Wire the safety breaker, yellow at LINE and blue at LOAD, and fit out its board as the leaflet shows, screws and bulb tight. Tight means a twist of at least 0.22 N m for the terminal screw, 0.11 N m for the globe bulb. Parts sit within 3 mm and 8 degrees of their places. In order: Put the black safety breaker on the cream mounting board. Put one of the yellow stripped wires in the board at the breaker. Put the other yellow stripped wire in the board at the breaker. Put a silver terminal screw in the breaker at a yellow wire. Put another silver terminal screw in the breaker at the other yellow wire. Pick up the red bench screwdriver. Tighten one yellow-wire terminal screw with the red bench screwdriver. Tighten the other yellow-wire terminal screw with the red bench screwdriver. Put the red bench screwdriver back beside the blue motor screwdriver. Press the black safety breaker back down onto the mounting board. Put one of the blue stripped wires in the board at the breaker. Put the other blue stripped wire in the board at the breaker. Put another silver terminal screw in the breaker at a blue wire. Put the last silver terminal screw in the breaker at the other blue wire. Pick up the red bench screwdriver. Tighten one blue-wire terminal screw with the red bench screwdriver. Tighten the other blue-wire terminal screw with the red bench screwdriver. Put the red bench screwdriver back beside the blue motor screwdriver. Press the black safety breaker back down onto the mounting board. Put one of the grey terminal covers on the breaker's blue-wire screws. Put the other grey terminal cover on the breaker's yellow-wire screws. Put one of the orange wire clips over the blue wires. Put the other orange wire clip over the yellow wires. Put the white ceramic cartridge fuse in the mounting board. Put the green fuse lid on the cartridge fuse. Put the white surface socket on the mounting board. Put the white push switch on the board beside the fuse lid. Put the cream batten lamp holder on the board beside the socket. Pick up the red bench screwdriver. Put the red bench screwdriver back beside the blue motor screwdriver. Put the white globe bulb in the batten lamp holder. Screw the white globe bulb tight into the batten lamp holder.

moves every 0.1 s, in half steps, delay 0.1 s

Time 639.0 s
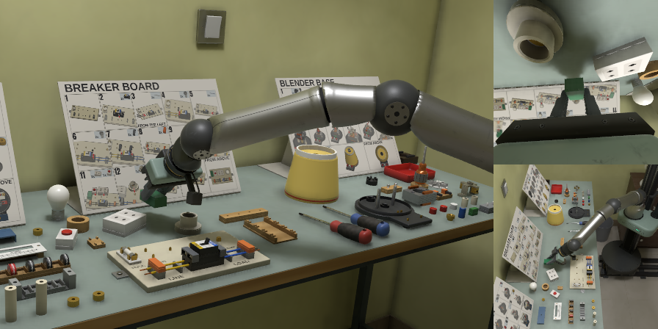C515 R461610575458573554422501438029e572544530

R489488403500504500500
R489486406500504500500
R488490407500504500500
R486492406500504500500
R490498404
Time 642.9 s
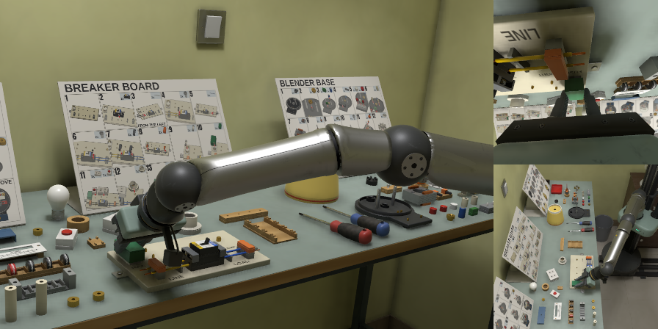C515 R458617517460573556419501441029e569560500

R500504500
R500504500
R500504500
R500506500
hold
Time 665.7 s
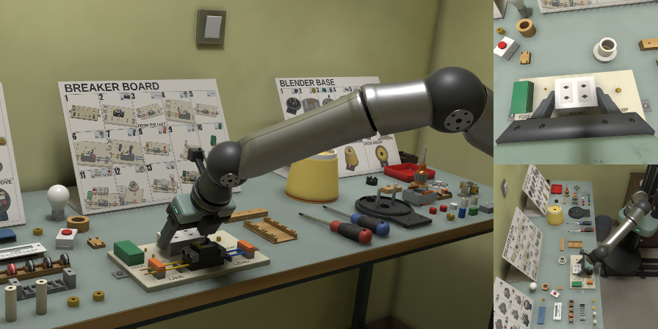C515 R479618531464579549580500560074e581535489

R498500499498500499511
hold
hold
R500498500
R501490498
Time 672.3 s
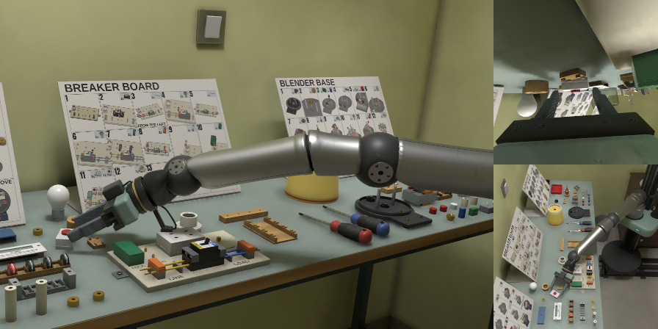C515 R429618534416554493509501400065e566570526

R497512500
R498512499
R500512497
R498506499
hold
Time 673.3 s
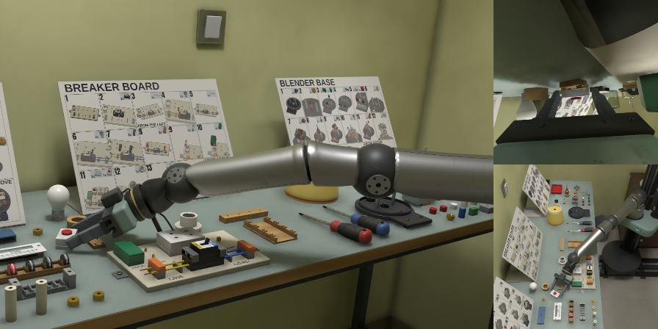C515 R428622534416554493509501400061e566575526

R500500500500500500496
R500500500500500500496
R500500500500500500496
R500500500500500500496
hold
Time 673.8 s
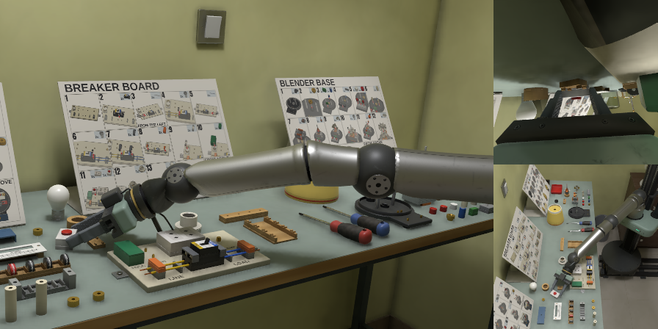C515 R428621534416554493509501400052e566575526

hold
R500500500500500500496
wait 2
R500492500
R503486500
R503482500
R502480501
R502482501
R505482504
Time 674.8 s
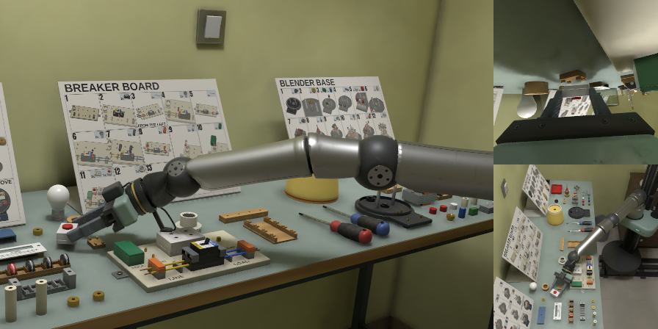C515 R428618534416554493509501400052e566570526

R517488513501498498500
R533494526502496494500
R541496529500494493500
R541498529500494493500
R541496529500494493500
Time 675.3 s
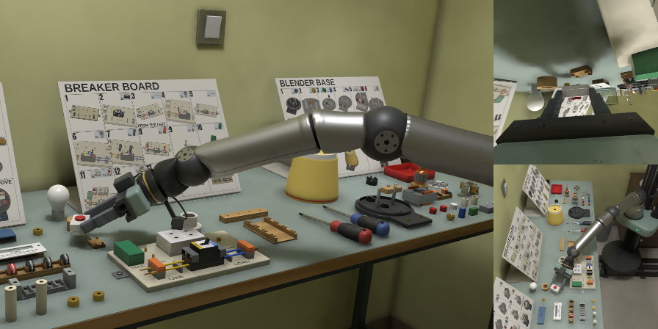C515 R433615538417556492511502401052e568556530

R541496529500494493500
R542496530500494493500
R539498528500494493500
R528504519
R517512511500498497500
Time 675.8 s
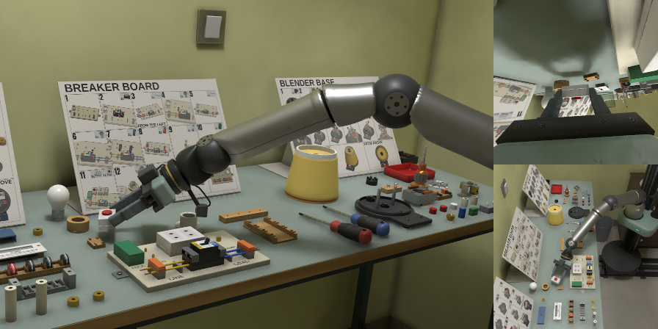C515 R446614547422561487517501401052e573543539

R513516510500498497500
R511514509
R512516507501498498500
R512514507501496498500
R508508506
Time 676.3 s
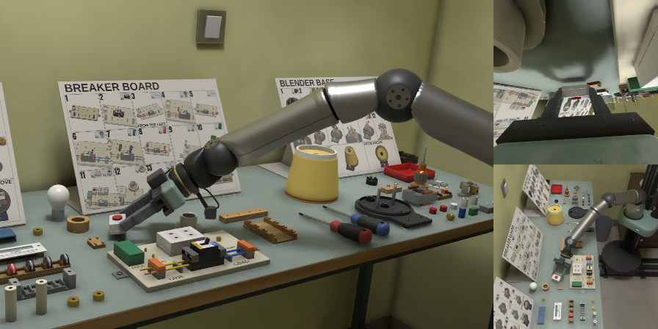C515 R449617549423563486519501402052e575542542

hold
hold
hold
hold
R500504500
R500510500
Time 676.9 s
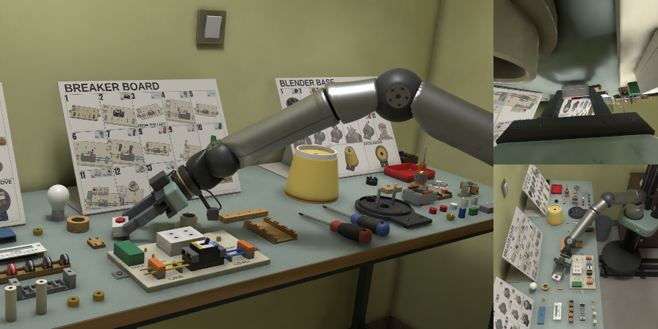C515 R451619550424563485520501402052e575542544

hold
R500504500
R500502500
R499504502
hold
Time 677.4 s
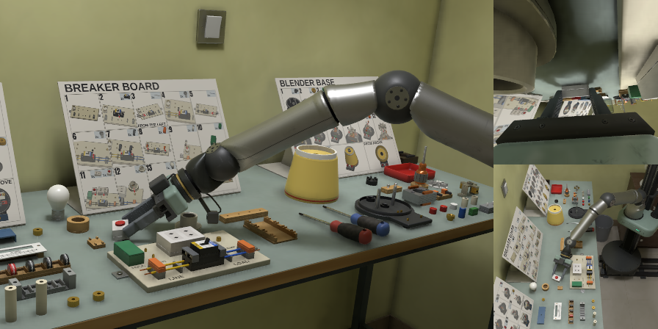C515 R451621550424563485520501402052e575543544

R500504500
hold
R500506500
hold
hold
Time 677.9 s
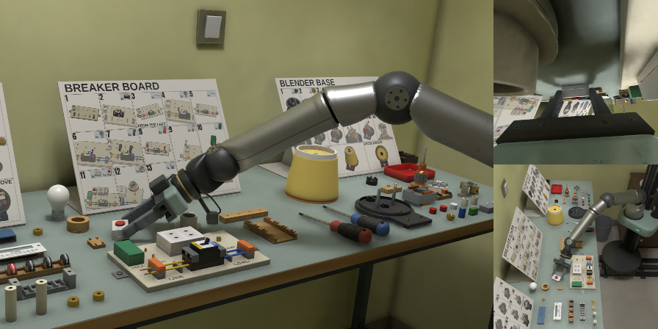C515 R451621550424563485520501402052e575544545

hold
R501504498500502500515
R501504498500502500511
R498502499501500498500
hold
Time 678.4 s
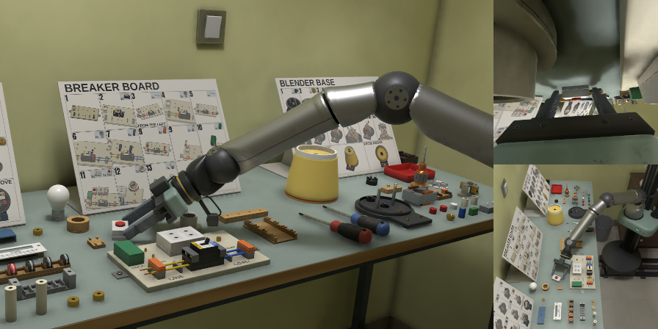C515 R451622550423563486519501402063e575544545

hold
hold
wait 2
R497502500500500493500
R494502501502500484500
R492500497503500480500
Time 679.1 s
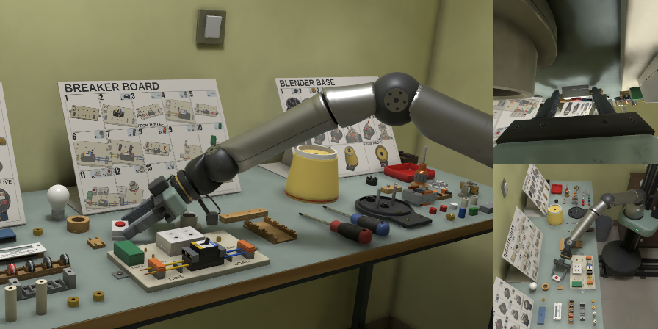C515 R450622550425565486520501402063e574545542

R496502499505500481500
R496502499505500481500
R494502498503500480500
R493502500505500481500
R494502501503500482500
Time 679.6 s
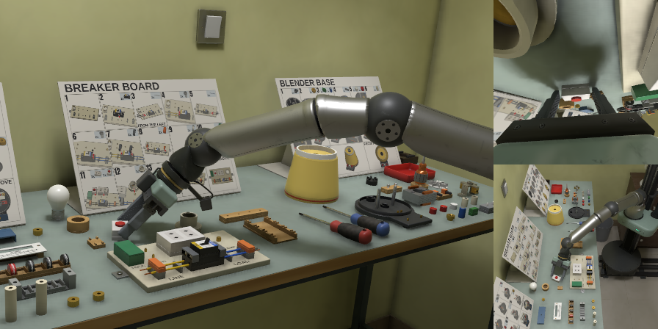C515 R449622550439578488520501402063e569554532

R498500499501500488500
R500502500
hold
hold
R500498500502500501460
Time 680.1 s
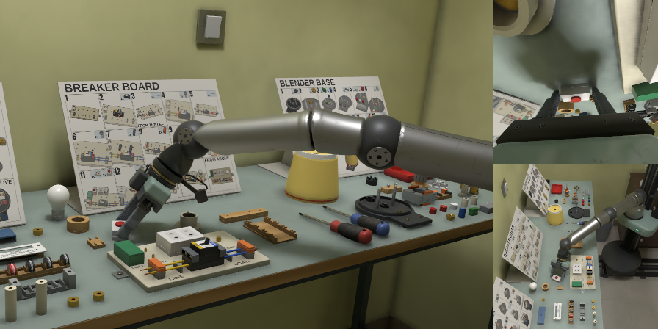C515 R448622549446584489520501402063e567563533

R500498500502500501460
R500500500500500500460
R500502500498500499490
R500500500500500500490
R500500500500500500490
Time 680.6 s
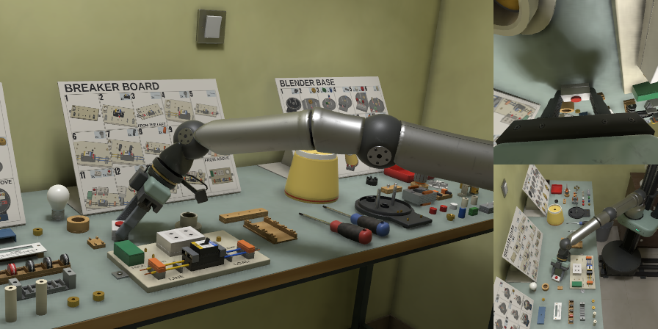C515 R448622549446583489520501402051e567563533

hold
hold
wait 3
R500492500
R501484498
R502480497
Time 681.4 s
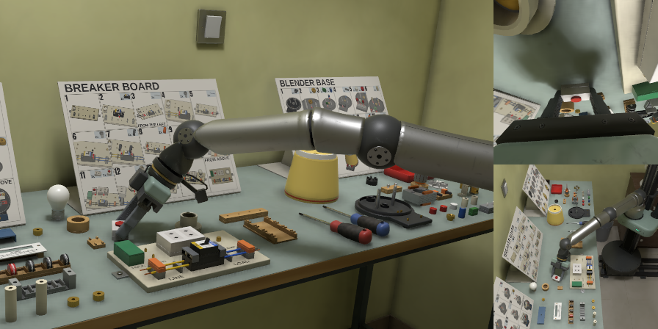C515 R448622549446583489520501402051e567562533

R502480497
R502480497
R503480492500498500500
R514478475500488500500
R527474458500476500500
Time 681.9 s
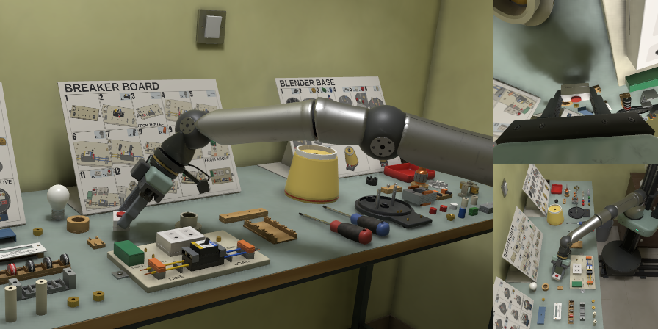C515 R449616548446583489521501402051e568558532

R532472449500470500500
R533476450501470498500
R537484448501472498500
R540494445498472499500
R538502444498474499500
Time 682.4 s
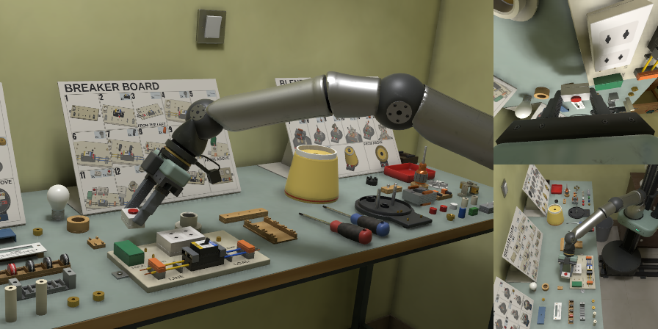C515 R457610535450584477545502411051e572541528

R537504448500476500500
R526506462500486500500
R512514484
R508520493
R506520495
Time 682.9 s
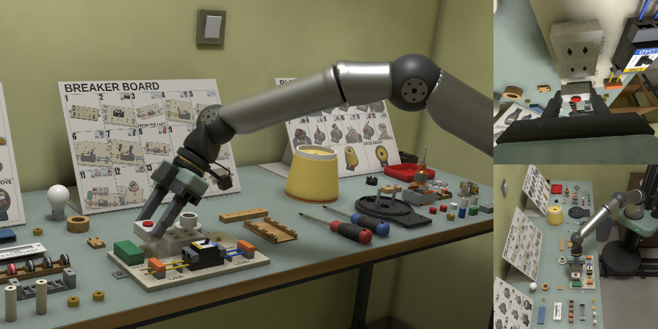C515 R465611525455583468559501419051e576534526

R504518495
R504518495
R504512495
R501504498
hold
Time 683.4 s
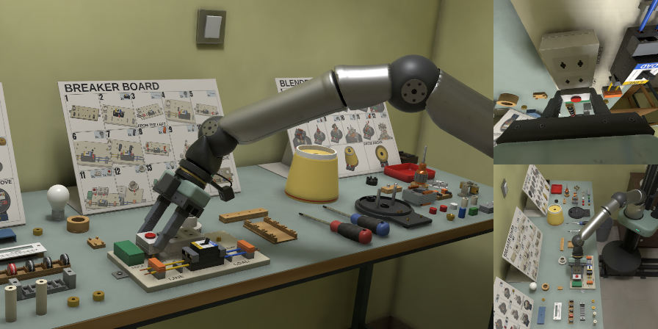C515 R466616523455584468559501419051e575534525

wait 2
R500502500
R501504498
R501506498
hold
R500502500
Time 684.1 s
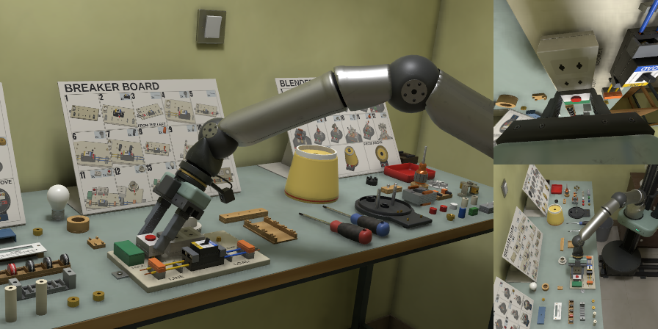C515 R466617523455583468559501419051e575534525

R500502500
R500504500
hold
R500502500
R500502500
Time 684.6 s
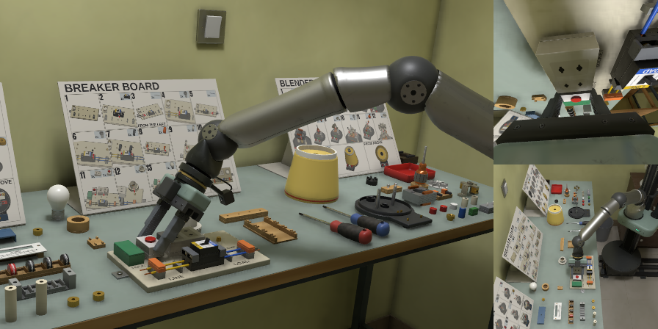C515 R466618523455583468559501419051e575535525

R500504500
hold
R500502500
R500504500
hold
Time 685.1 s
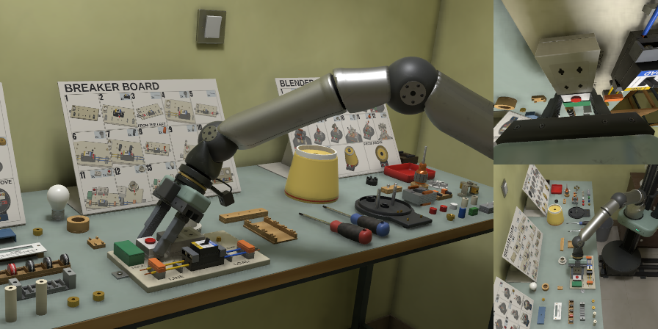C515 R466618523455584468559501419051e575535525

R500502500
R500502500
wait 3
R498500499500500500515
R498498499500500500511
hold
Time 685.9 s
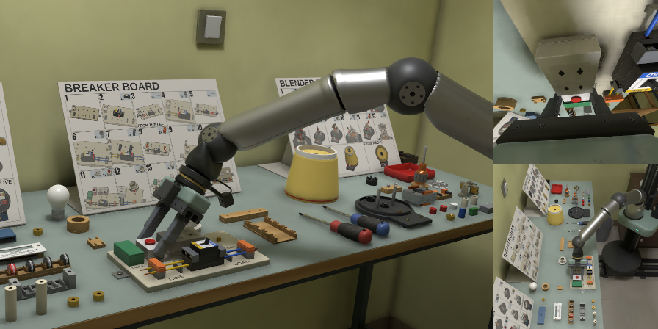C515 R466619523455583468559501419065e575535526

hold
R500498500
R500486500
R500472500
R500466500
R502470501
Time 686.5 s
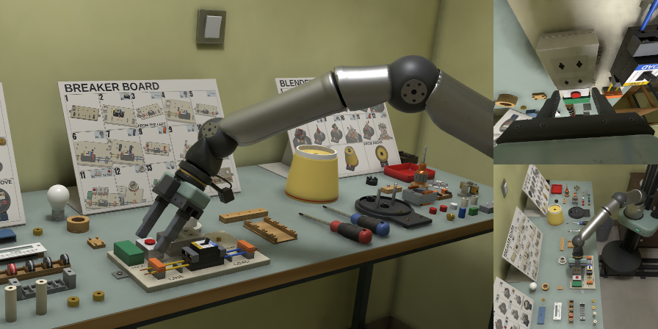C515 R466616523455583468559501419062e575534525

R502480501
hold
hold
hold
hold
R501496511510490500495
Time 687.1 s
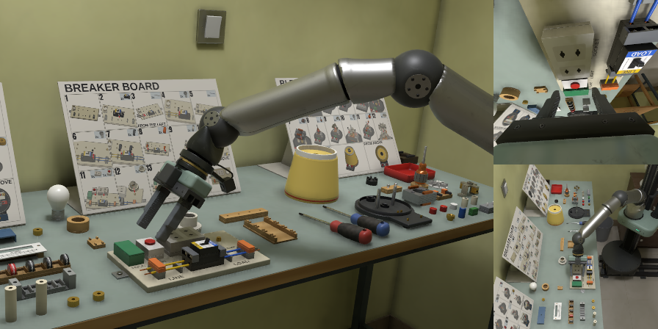C515 R466611523455583468559501419062e576532525

R504492521519480502500
R507492523522478501500
R507492523522478501500
R506492522522476501500
R506494525522476501500
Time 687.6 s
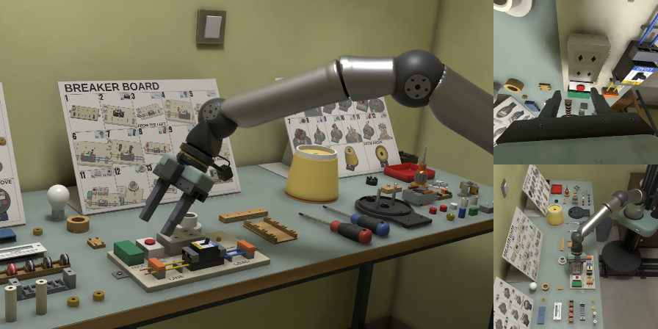C515 R467609528458587474571514431057e577532525

R506494525522478501500
R506490525520478503500
R506490522520478503500
R506492525522478501500
R506492522520476500500
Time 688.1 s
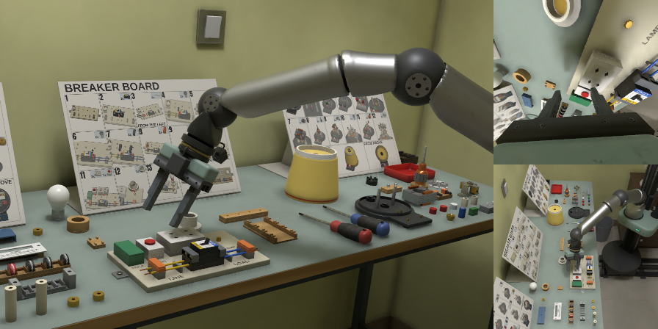C515 R469607534461590483582526450057e577531525

R507492523520476500500
R506492525522478501500
R505492524522478501496
R506498522520474497500
R510502523515470494500
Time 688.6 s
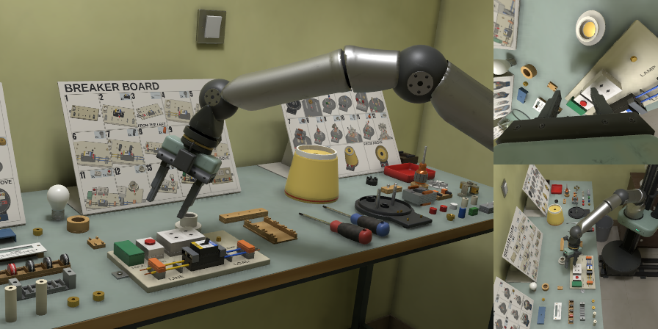C515 R470605541463593494591535478055e578530525

R512504524515468491500
R515504527515468491500
R513506525515468491500
R512504527515470491500
R512504524515470491500
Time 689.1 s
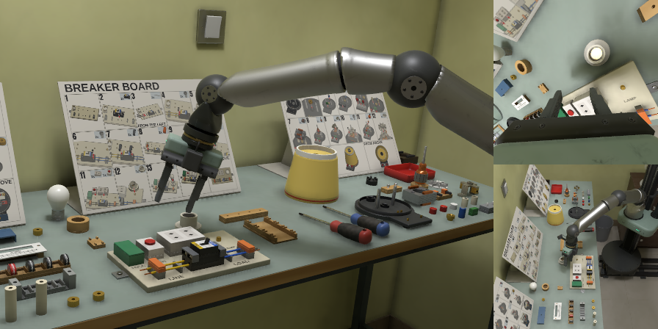C515 R473605547471596497595529511053e576533528

R513504523515468491500
R512504524515468491500
R510504526515468491500
R510504526515468491500
R512504527515470491500
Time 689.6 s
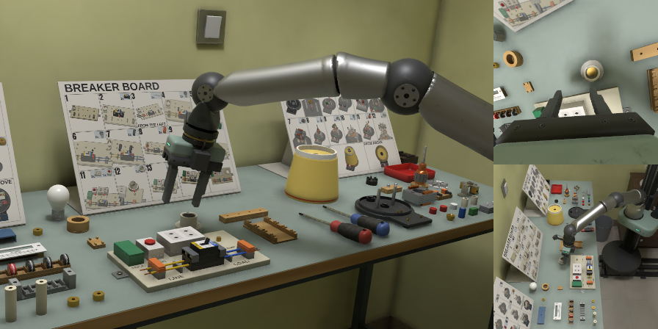C515 R476606553478598503590519540053e575537531

R512504524513470493500
R512506524512468491500
R507514520509468492500
R504526518506468492500
R501530518505468494500
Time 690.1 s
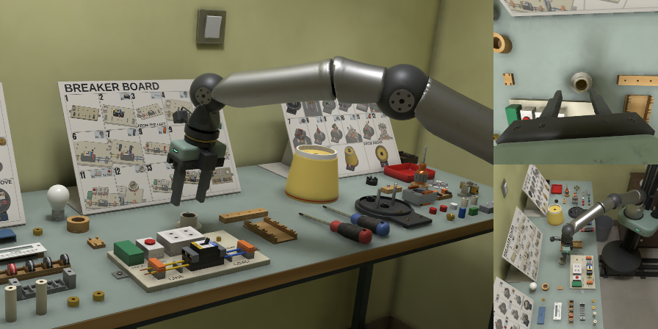C515 R479608560485598509572505569053e574540533

R499528517502472494500
R501516508501482496500
R500506503
hold
hold
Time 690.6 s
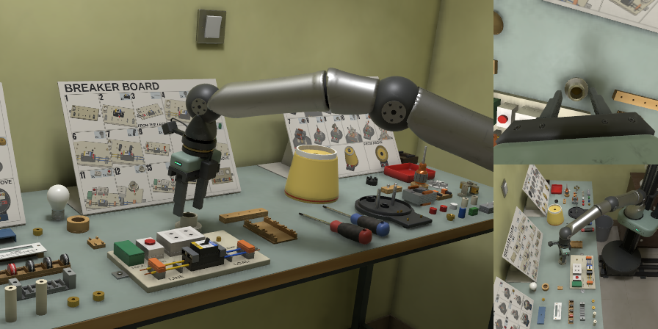C515 R479614563487599508556500583053e572545536

hold
R500504500
R500508500
R500512500
R500512500
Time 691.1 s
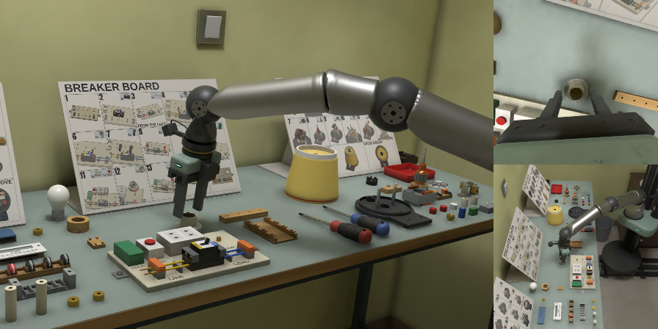C515 R479615563487599509557500582053e572546536

R503512500502502501500
R503510500
R500508500
R500512500
R500510500
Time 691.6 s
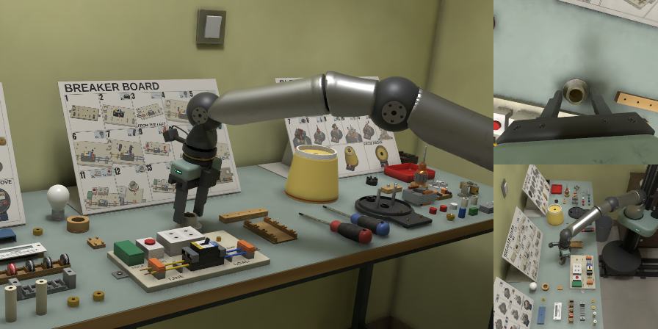C515 R479618563487599509557500582053e572545535

R500510500499500502500
R502510501
R502506501
hold
hold
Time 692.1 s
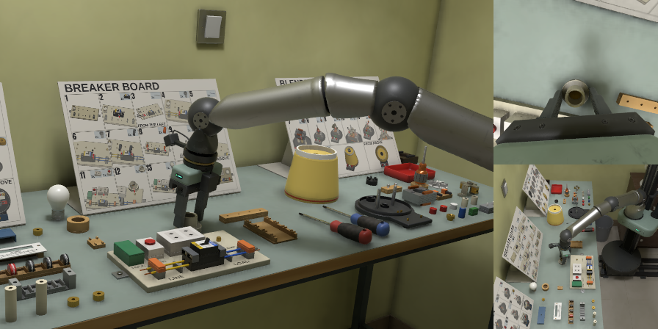C515 R480621563486599509557501582053e572545535

R500500500500500500460
R500500500500500500460
R500500500500500500465
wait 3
R501490498
R502478497
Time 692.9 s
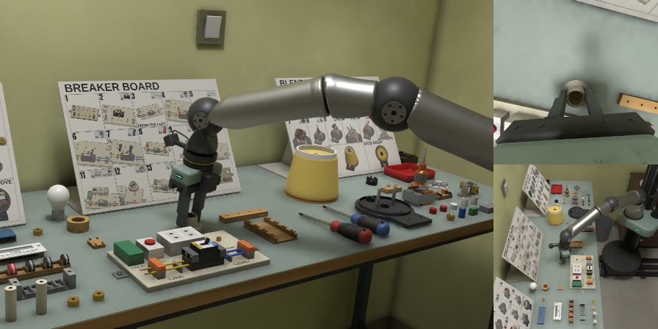C515 R480621563486599509557501582035e572545536

R504472495
R505474494500498500500
R518474476500486500500
R536472457501474498500e527428468
R545468449500468500500
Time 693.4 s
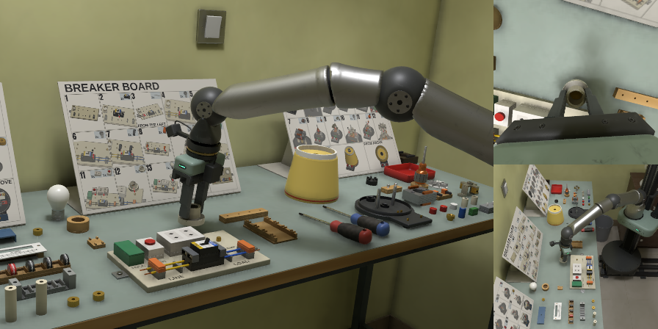C515 R482614561486599508554501584035e574538534

R544474453498468499500
R538488461498472499500
R527504465498478499500
R523510470501480498500
R521510473501482498500
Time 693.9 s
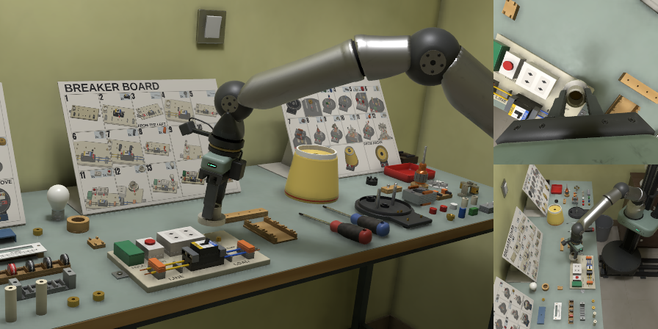C515 R492610549484599504531501595035e583522528

R513512483500490500500
R506512495
R504512498
R505512496
hold
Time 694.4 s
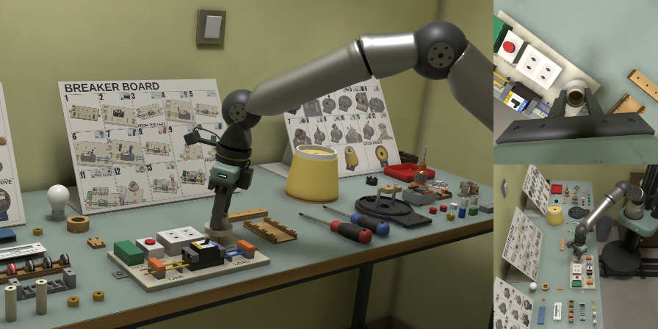C515 R496613545484599503521501598035e585519527

R500502500
hold
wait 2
R500502500
R502504501
R502504501
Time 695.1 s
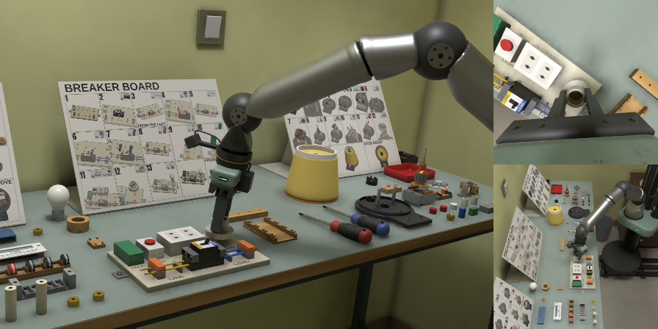C515 R496614544484599503521501598035e584519526

R500504500
R500504500
R500504500
hold
R500502500
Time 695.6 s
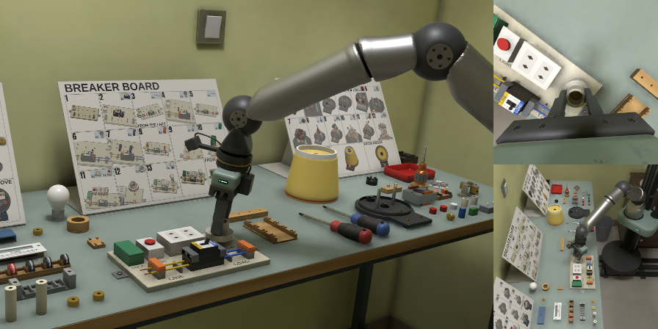C515 R496615544484599503521501598035e584520527

R500504500
hold
R502504501
R500504503
R502506501
hold
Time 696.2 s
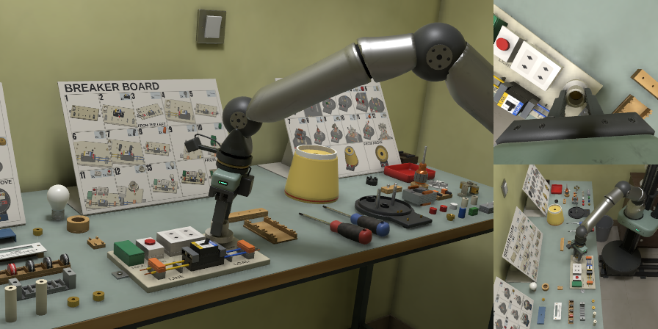C515 R496616544484599503521501598035e584520527

R502508501
hold
R502510501
hold
R502512501
R502514501
R500500500500500500500
hold
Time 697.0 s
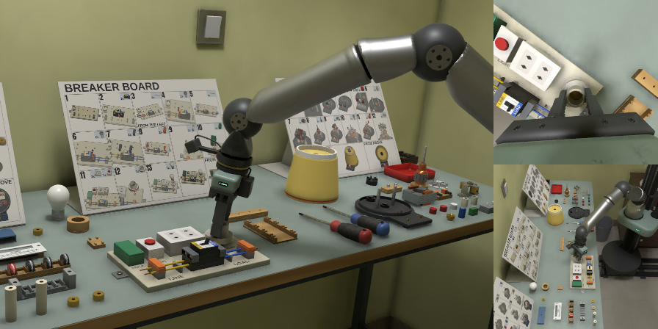C515 R496617544484599503521501598035e584520527

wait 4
R502500501
R502500501501500498500
R502504501
hold
R502506501
R502508501
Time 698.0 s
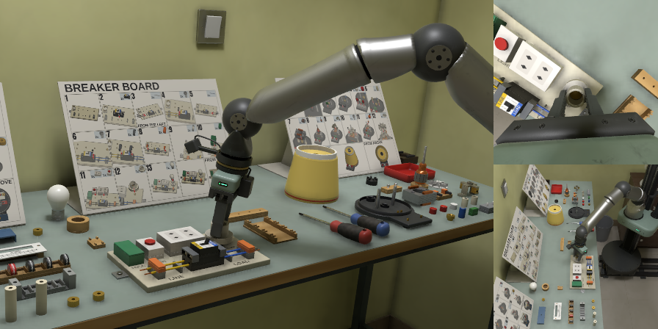C515 R496617544484599503521500598035e584520527

hold
R502510501
R502512501
R502514501
hold
R500516500
R500518500
hold
R502514501
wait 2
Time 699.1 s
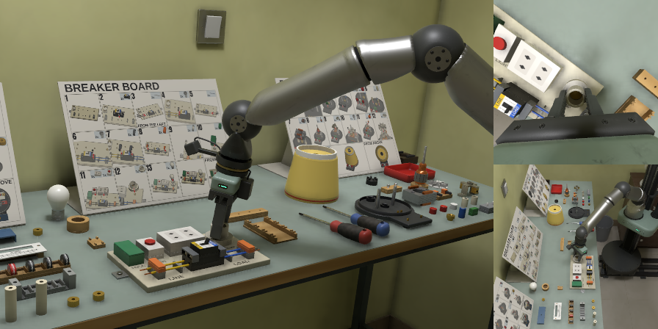C515 R496618544484599503521500598035e583521527

hold
R502510501
R502506501
R502504501
R502502501500500500514
R502500501
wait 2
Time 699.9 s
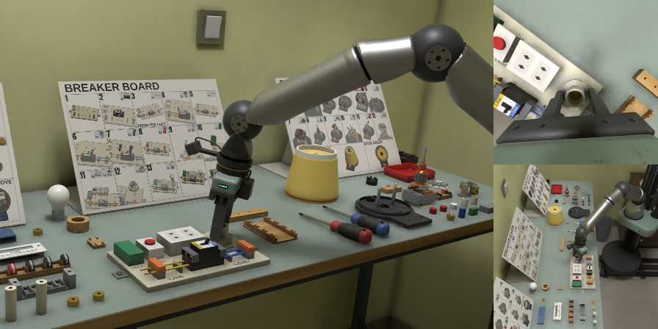C515 R496618545484599503521501598049e584520527

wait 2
R500498500
R500488500e498488499
R500474500e498474499
R500462500e500464500
R500454500e502460501
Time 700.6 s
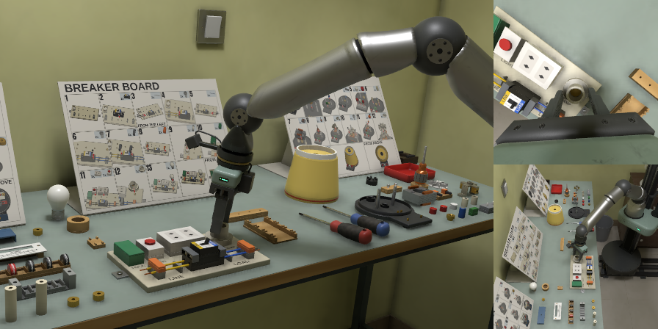C515 R496613544484599503521501598049e584517527

R500452500e502458501
R500458500e500460500
R500462500e498462499
R500462500e500462500
R500464500e499462502
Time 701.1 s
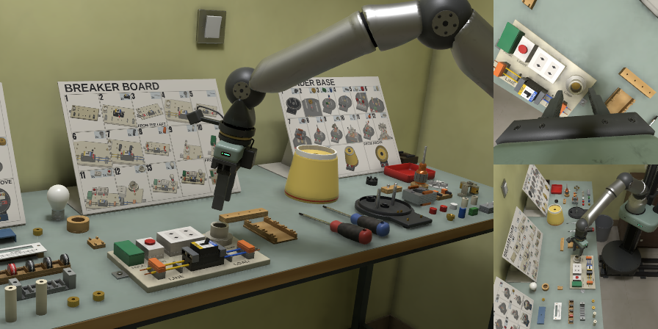C515 R496602544484599503521501598049e584506527

R500460500e499460502
R500460500e498460499
R500460500e498460499
R500460500e500460500
R500462500e499462502
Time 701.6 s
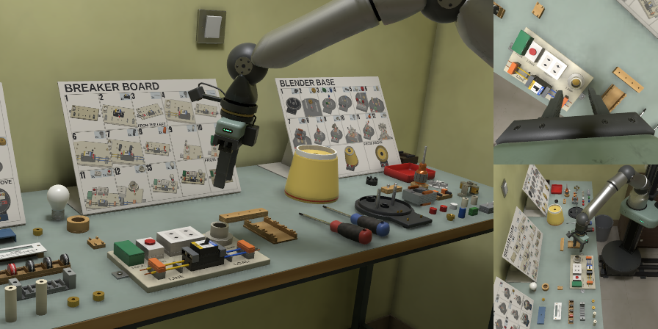C515 R496590544484599503521501598049e584495527

R500464500e499462502
R500470500e497464500
R500482500e496476499
hold
hold
